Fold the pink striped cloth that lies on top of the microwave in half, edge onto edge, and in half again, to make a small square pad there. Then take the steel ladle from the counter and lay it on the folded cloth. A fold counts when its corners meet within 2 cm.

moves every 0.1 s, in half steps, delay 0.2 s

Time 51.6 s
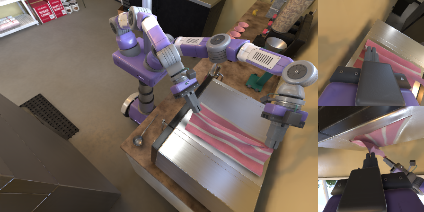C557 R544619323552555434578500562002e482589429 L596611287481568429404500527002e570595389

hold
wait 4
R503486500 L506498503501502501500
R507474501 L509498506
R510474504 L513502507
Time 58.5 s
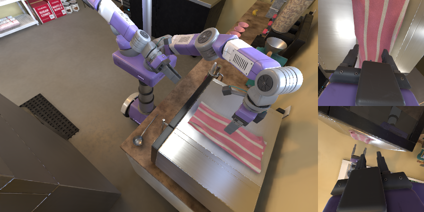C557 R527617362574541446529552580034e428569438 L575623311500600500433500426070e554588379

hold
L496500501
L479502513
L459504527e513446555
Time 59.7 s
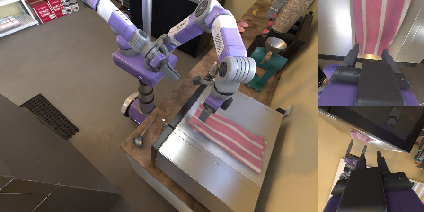C557 R527617362574540447529552580034e428569438 L553626327501600500434500425070e551566402

L494522506
L500520506
L503516506
L506512506
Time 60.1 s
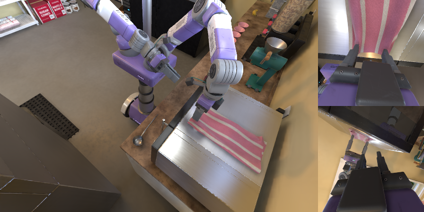C557 R527617362574540446529552580034e428569438 L551632329500600501434500425070e550565403

L506510506
L503508503
L501506501
hold
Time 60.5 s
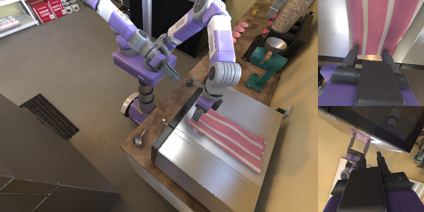C557 R527617362574540446529552580034e428569438 L552634330500600501434500425070e550564404

L501496501
L501482501
L504468496
L515464484
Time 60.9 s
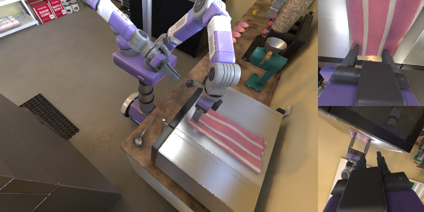C557 R527617362574540446529552580034e428569438 L552633330500600501434500425070e550564404

L531470474
L551486460e525538460
L563498447
L563504444
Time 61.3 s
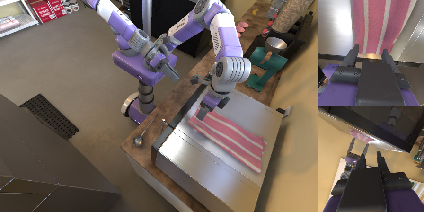C557 R527617362574540446529552580034e428569438 L559627324500600500434500425070e554569399

L560506450
L551504457
L537504469
L520504483
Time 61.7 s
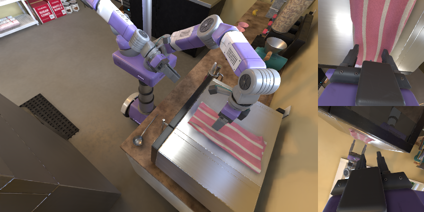C557 R527617362574540446529552580034e428569438 L571627314499600501434500425070e557583385

hold
hold
R499504499499498499526 L500502500499500499496
R493522490493490490500 L497516497
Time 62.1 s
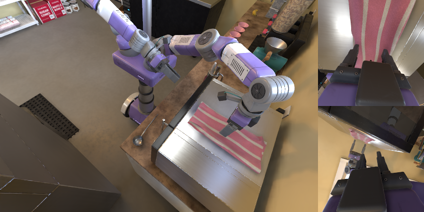C557 R527617362574540446529552580034e428569438 L574628311500600501434500425070e556587381

R486538483487484479500 L491530494
R476542476484482473500 L490532493
R476536479479482476500 L491526494
R486518489451480505500 L497518497
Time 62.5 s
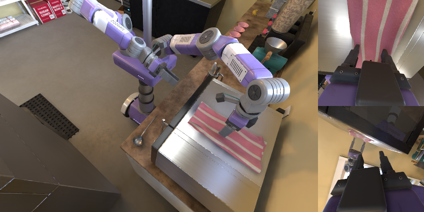C557 R524624359584527452528555579060e413591425 L573633310500600500434500425066e558587383

R497504497420480533500 L500514500
R504500501410482546500
R500502500410482549500 L500508500501498501500
R499502499410482549500 L501508499503488500500
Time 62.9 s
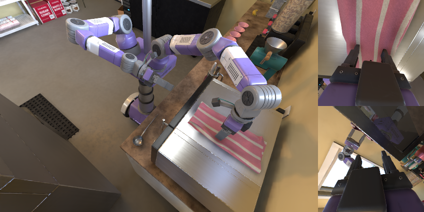C557 R522627357587517454509586550060e408604422 L572635310500600500434500425066e558587383

R501502499408482547500 L501506501501478499500
R503500500407480549500 L503508503500474500500
R501500499408482550500 L504508504501472501500
R500500497410482549500 L504506504503470500500
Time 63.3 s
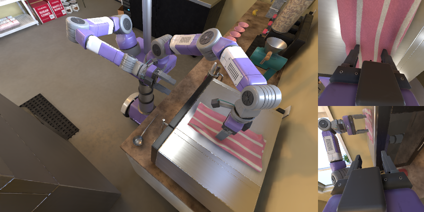C557 R522627357587517454472594480060e408602422 L572635310500600500442500418066e558587383

R501500499410482549500 L503508503501470499500
R500502497408482547500e511474506 L501508504500468500500
R500500500408482547500 L501506507500466500500
R501500499410482549500 L501508507503466500500
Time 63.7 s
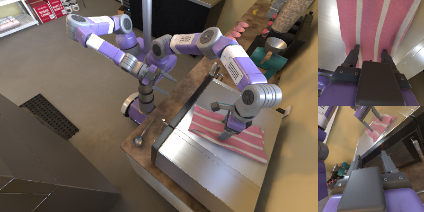C557 R522627357587517454451532419060e410598423 L573635311500600500465500406066e558586384

R503500500410482549500 L500508508503466500500
R501502499410482549500 L500508508500466500500e511498511
R500500500408482547500 L499508510500466500500e514500514
R501500499408482547500 L497506511503464500500e507496513
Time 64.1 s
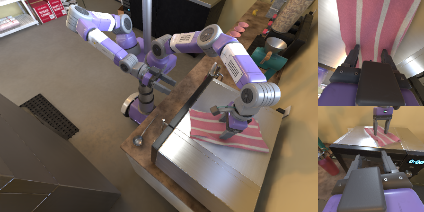C557 R522627357587517455463464415060e416588426 L572635313500600500486500401066e559584386

R501500499408482550500 L494508511503464500500
R500500497408482550500 L492508511500464500500
R503502503414484544500 L490506516500464500500
R520508520446488523500 L492506517501464501500
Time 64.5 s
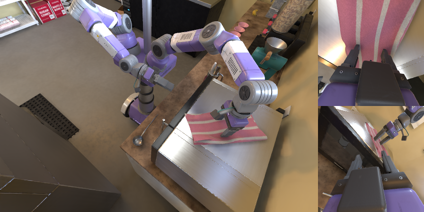C557 R522627357587518455498408460060e424579429 L571635315500600500513500401066e560582389

R538514535479492502500 L489508517501464501500
R544518541493494493500 L486508517501464499500
R546520542497494492500 L485506519503464500500
R546520542499494493500 L483506520501466501500
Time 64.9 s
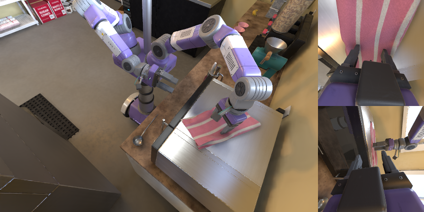C557 R529629364589512457512401495060e429578428 L568635319500600500542500409066e559577393

R546518542499494493500 L482508521500466500500
R538514538497494492500 L480506523500466500500
R531514531497496494500 L479506524501468501500
R526512525499496496500 L478508523501468501500
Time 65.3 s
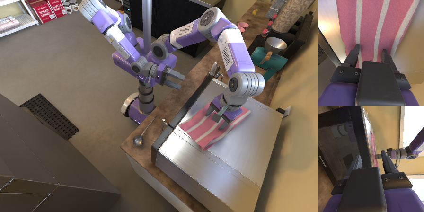C557 R539633373592506461506400497060e435581425 L564635323500600500564500423066e556572397

R521508518499496496500 L476506524500468500500
R513504510 L475506526500470500500
L475506526501472501500
L473506524501472501500
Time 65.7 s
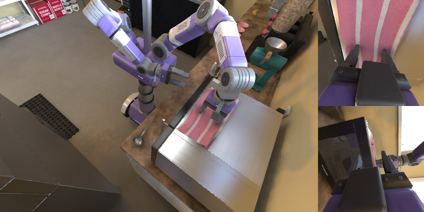C557 R543635377593503463503400499060e438583423 L559635328500600500580500440066e552566402

L475506523501474499500
L485506516501484499500
hold
hold
